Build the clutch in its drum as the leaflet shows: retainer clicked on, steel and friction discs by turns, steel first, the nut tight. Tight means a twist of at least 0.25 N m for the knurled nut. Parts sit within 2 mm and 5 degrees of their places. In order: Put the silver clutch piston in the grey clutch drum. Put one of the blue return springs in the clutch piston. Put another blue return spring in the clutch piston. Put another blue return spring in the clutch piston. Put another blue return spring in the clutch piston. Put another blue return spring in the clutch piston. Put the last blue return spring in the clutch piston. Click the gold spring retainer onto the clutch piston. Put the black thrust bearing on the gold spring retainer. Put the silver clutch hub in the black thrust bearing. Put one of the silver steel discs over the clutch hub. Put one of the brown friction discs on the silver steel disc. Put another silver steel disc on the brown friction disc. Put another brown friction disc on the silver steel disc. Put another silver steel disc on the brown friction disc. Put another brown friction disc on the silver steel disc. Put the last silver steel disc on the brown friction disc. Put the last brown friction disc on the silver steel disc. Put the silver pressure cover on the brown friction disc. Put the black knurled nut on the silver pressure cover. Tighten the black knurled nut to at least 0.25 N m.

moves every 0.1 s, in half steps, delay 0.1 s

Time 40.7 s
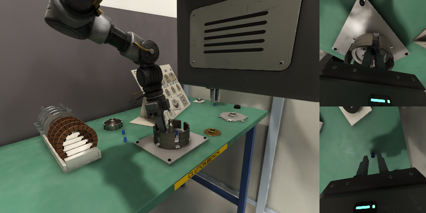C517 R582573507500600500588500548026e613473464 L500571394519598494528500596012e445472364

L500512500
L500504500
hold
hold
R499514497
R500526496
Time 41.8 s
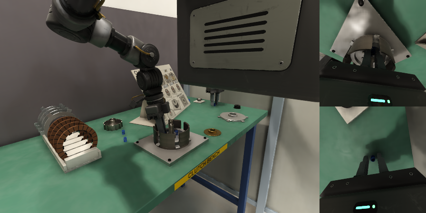C517 R582580506500600500588500548026e612477464 L499573394519598494528500596012e445474364

R500498500500500500474 L500502500500500500515
L500502500499500502507
hold
L500498500500500500500
hold
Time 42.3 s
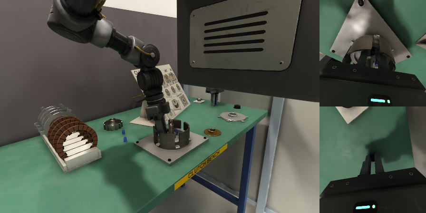C517 R582580507500600500588500548012e612477464 L500574394519598494528501596020e446474365

L500500500
hold
hold
R501496498 L500496500
R499480497500502500500 L500482500
R493464491 L500466500e497466501
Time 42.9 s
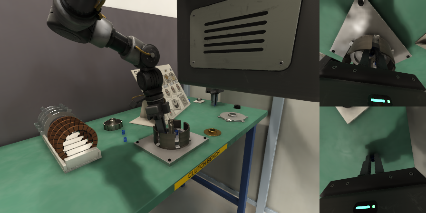C517 R582579506500600500588500548012e612477464 L500573394519598494528500596019e445474364

R478454471500506500500 L501444498e494452499
R463452448500508500500e521468501 L496430495501500503500
R449458426500510500500e517468498 L482432483501500505500
R441468414498508499500 L466446464502500508500
R435476409498506499500 L446470442501500510500
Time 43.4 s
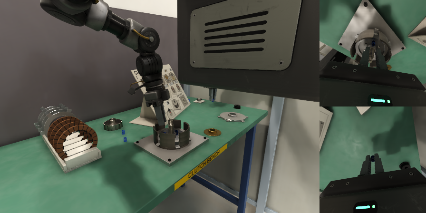C517 R575569497499600501590500543012e617470463 L498560393517598495528500596019e443463363

R430476410498506499500 L429484428503500511500
R430476410500506500500 L423498422501500510500
R431478408500506500500 L424502420502500508500
R434480408e452492507 L423506422502500508500
R439482406497504501500 L421506421501500510500
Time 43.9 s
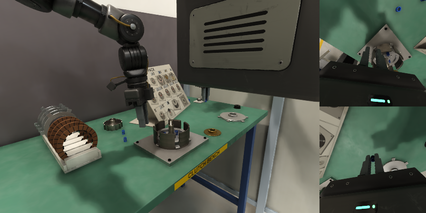C517 R558563474500600501592500538012e612468464 L482556376509600497527500596019e429457351

R439482406497506501500 L425504426501500510500e452488435
R436486407498506499500 L433500433502500508500
R434488408500504500500e409480500 L450498447502500508500
R433488405500504500500e403478496 L466500464
R432486407500506500500e399482490 L482500483
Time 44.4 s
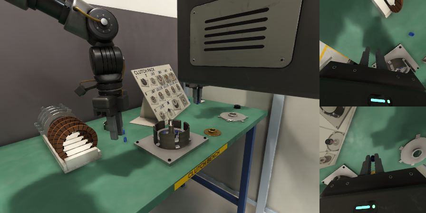C517 R541559450500600501594500534012e594466465 L464556358501600500527500596019e417455334

R435488406498506499500e393480481
R435488409498506499500e391480473 L500498500
R435490409e392486467
R432494407499506502500
R430494406499506502500
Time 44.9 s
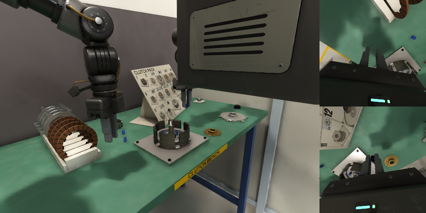C517 R524556427501600500595499530012e567461460 L462556356500600500528500596019e416455331

R433498405500508500500e394496444
R435502409500506500500e394482435
R447514425500506500500e414494440
R458526441
R476542465
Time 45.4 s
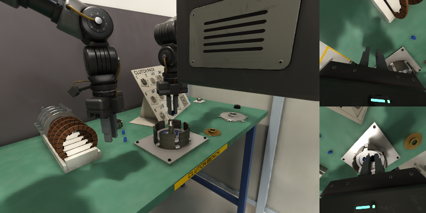C517 R508557404500600501597499524012e541460446 L462556356500600500527500596019e416455331

R491552488499500502500
R500550500
R501540503
R500522500
R500510500
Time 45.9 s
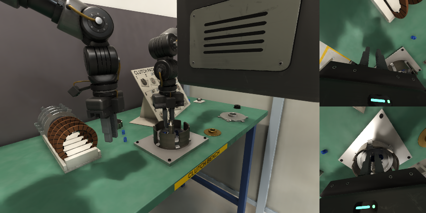C517 R505568400500600500597500523012e537469442 L462556356500600499527500596019e416455331

hold
hold
hold
R500500500
hold
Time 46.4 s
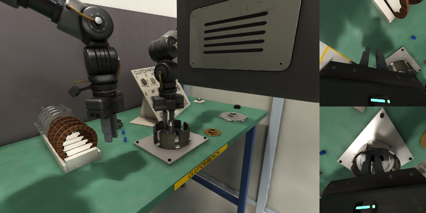C517 R505569400500600500597500523012e537471442 L462556356500600500527500596019e416455331

hold
hold
hold
R503510499
R503518499
R503522499
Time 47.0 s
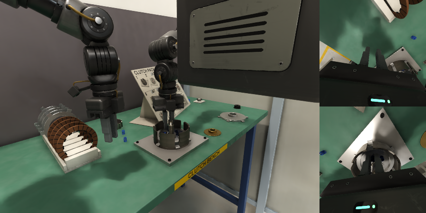C517 R505570400500600500597500523012e537471442 L462556356500600500527500596019e416455331

R500518500
R500510500
hold
hold
R500500500500500500514
R500500500500500500507
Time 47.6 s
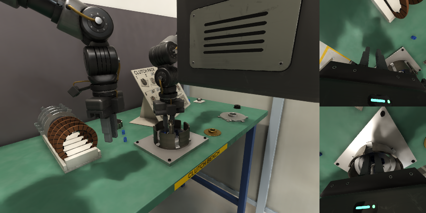C517 R505573400500600500597500523012e537474442 L462556356500600500527500596019e416455331

hold
hold
R501492498
R501478498
R500458500
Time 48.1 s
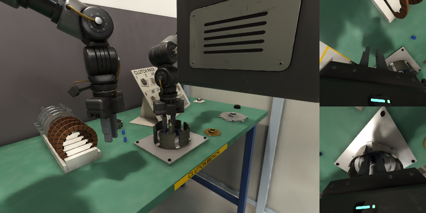C517 R505573399500600500597500523019e537474442 L462556356500600500527500596019e416455331

R500440500
R502426508500494500500
R507422523500480500500e522430518
R513426545500470500500e539426528
R521434563498466499500
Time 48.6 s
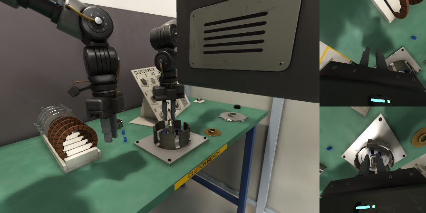C517 R505558401499600500596500529019e539462444 L462556356500600500527500596019e416455331

R525442573499466497500
R525448573501468498500 L502500501
R519458558500476500500
R513470540500484500500
R507482520500490500500
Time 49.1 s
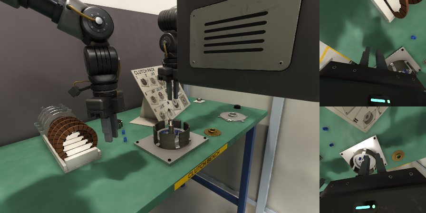C517 R511543418500600500584500554019e554448452 L462556356500600500527500596019e416455331

R502492508
hold
hold
hold
hold
B500500504
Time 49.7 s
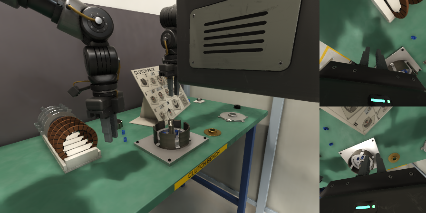C517 R512541421500600500582500558019e556446453 L462556356500600500527500596019e416455331

B500500511
B500500520
L499500497 B500500529
B500500537
B500500544
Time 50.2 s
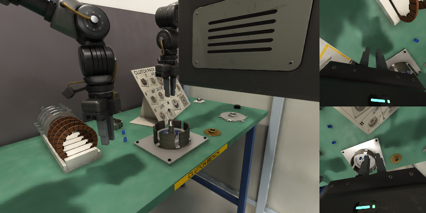C517 R506541418500600500579500562019e549446453 L460556351500600499522500597019e415455324

R498500499 L500500497 B500500550
R498500499 B500500557
B500500563
L499500499 B500500568
R500500497500498500500 B500500573
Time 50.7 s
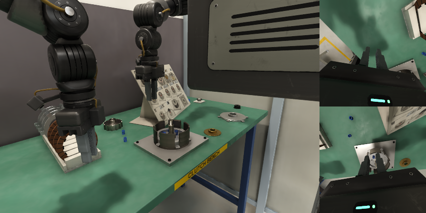C517 R487541405500600500565500576019e522446448 L455556330500600500503500600019e416455295

R500500497 B500500577
B500500580
B500500581
B500500584
L502500499 B500500585
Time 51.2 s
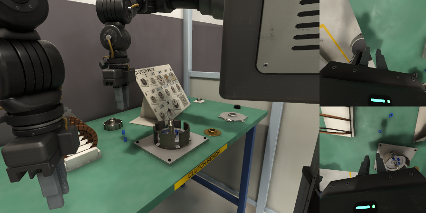C517 R464541380500600500540500592019e486446431 L455556299501600500474500597019e428455255

B500500583
B500500582
B500500581
B500500577
B500500574
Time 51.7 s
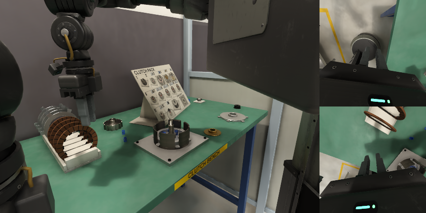C517 R449541348500600500510500600019e454446403 L465556268501600500446500584019e453455217

B500500570
B500500565
B500500558
L500498502 B500500553
R500498502 B500500545
